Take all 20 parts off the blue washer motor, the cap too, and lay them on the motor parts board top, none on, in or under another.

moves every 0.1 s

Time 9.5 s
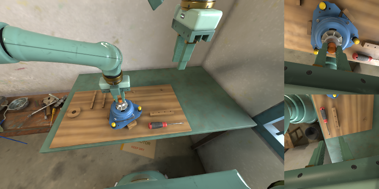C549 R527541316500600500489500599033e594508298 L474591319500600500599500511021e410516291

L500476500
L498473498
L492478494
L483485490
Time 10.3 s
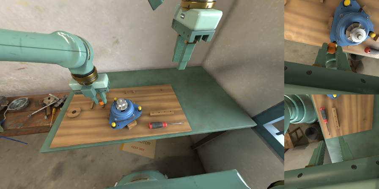C549 R527541316500600500489500599033e594509299 L455584309500600501599500511021e393511279

R492507500 L458526474
R483514501e486511512 L459529475
R471524502 L458531476
R463531503 L459531476
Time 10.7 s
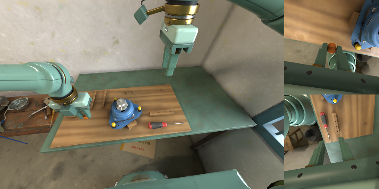C549 R520548317500600500489500599033e588513303 L439595300500600500599500511021e377521266

R459534503 L459530476
R458534502 L460529476
R457535502 L460530476
R457535503 L463530478
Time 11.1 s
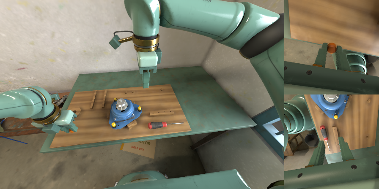C549 R500565319501600500489500599033e573521310 L419610289500600500599500511021e366532248

R457536503 L471533483e490523468
R458535503 L482535489e495519483
R459535504 L492532495e499514497
R460533503 L498524499
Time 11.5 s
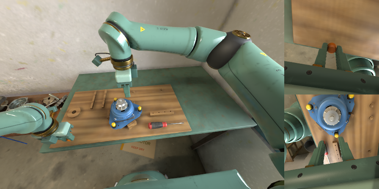C549 R482579320501600499489501599033e556530313 L413624285500600500599500511021e363540239

R468527502 L500517500
R478518502 L500511499
R489509501 L500506499
R497503500
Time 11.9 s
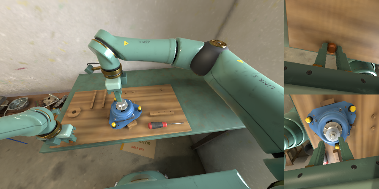C549 R474586320501600500489500599033e546535312 L413628285500600500599500511021e364542241

L501501500
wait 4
R500499500
hold
R501499500
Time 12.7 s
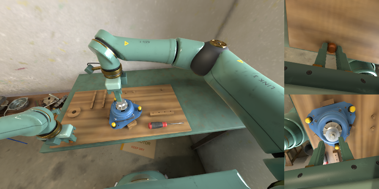C549 R474586321500600500489500599033e546535312 L413628285500600500599500511021e364542241

hold
hold
L500500500
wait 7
R500506500 L500500500500500500515
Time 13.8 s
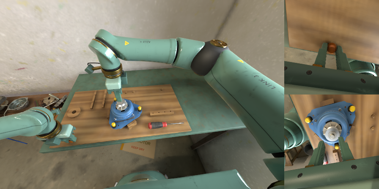C549 R474586321500600500489500599033e546535312 L413628285500600500599500511021e363542241

R499512501 L500498500500500500513
R499515502 L501489500
R500515501 L502476501500499500521
R501513500 L505463507
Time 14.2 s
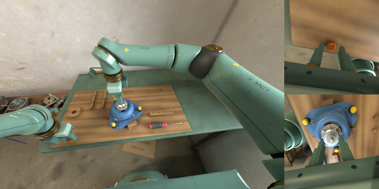C549 R474591321500600500489500599033e546538312 L413625285500600500599500511035e363541239

R501509500 L509455516500500500500
R500505500 L513452523
R500502500500500500467 L515452526
L516453528
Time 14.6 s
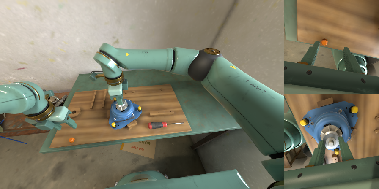C549 R474595321500600500489500599023e546540312 L417603294500600501599500511056e365534245

L516455527e512473527
Re500499500 L513463522500501500500e512475521
L509474514
L504487507
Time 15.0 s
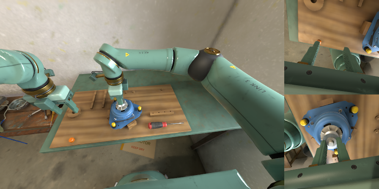C549 R474595321500600500489500599023e546540312 L423588303500600500599500510056e369524254

L502495503
hold
hold
R500493500
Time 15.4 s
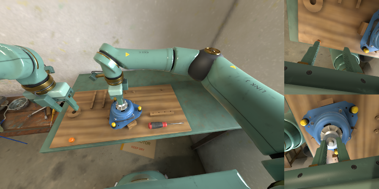C549 R474595321500600500489500599023e546540312 L423587304500600500599500510056e370524255

R500486500
R500481499
R501478500
R505477502
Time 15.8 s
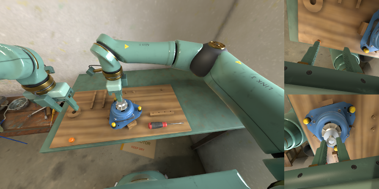C549 R474588321500600500489500599023e546535312 L423587304500600500599500510056e370524255

R511478505
R523487511
R535497519e533501503
R542506523e538507503
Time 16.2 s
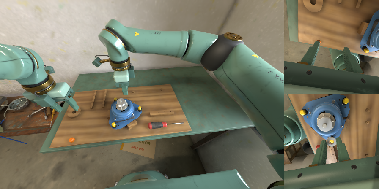C549 R483582327500600500489500599023e555532313 L423587304500600500599500510056e370524255

R545513525
R545519525
R544523524500500500500
R543526523
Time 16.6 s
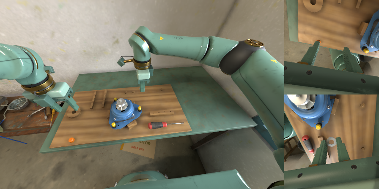C549 R502589337500600500489500599023e571536313 L423587304500600500599500510056e370524255

R542527523 L502500500
R541526523 L509500502
R542526524 L519500506
R543526523 L533499510
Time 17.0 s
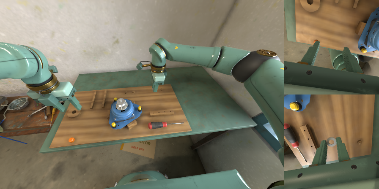C549 R518599346500600500489500599023e583541310 L426587305500600500599500510056e372522258

R543527523 L543499514
R541526523 L548499515
R538526522 L550499515
R527530515 L550499515
